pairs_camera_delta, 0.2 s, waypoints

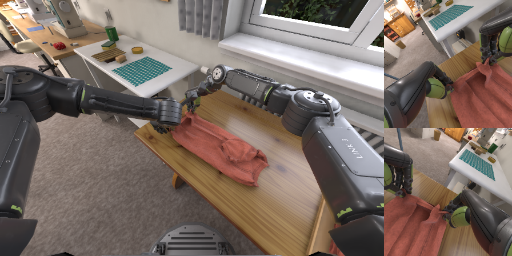R -4 -81 688, -13 78 61, -79 -45 41, 0, tips 15 38 124, 22 51 126, 3 49 126, -13 47 122, -28 49 110. L -89 -3 621, 17 53 83, 69 54 -48, 0, tips 16 -39 125, 21 -54 127, 5 -50 126, -13 -47 122, -28 -49 109. Base. Head 0 49. Camera 510, 0 -66 -75

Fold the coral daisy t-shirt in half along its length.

R: position x=+4 y=-4 z=-11 rotation rx=+0.2 ry=-0.2 rz=+0.2 thumb thumb_x=+6 thumb_y=+39 thumb_z=-23 index index_x=-4 index_y=-26 index_z=-14 middle middle_x=+2 middle_y=-12 middle_z=-7 little little_x=+0 little_y=+0 little_z=+0 | L: position x=+5 y=-3 z=-10 thumb thumb_x=+1 thumb_y=-22 thumb_z=-9 index index_x=-1 index_y=+17 index_z=-7 middle middle_x=+0 middle_y=+7 middle_z=-4 ring ring_x=+0 ring_y=+0 ring_z=+0 little little_x=+0 little_y=-1 little_z=+0 | base forward=+0 left=+0 turn_left=+0.0
